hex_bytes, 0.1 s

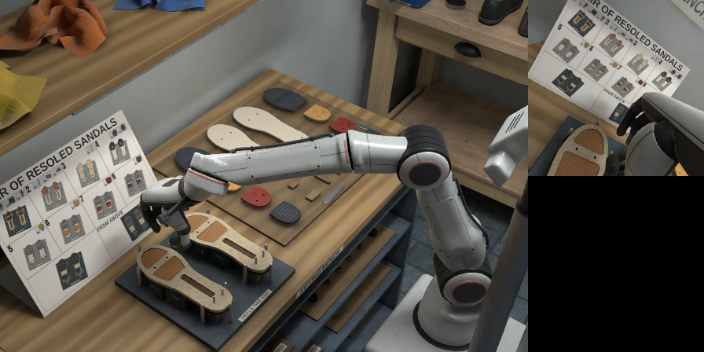R -202 1205 1167, 0 100 -1, -72 1 70, 23, tips 24 35 155, 24 97 157, 9 62 105, -14 58 89, -30 55 82. Base. Camera 2130, 1 66 76, 100 -2 0

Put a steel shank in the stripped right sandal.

800800800800800800D558008008008008008008008008007FF800814800800800800800800
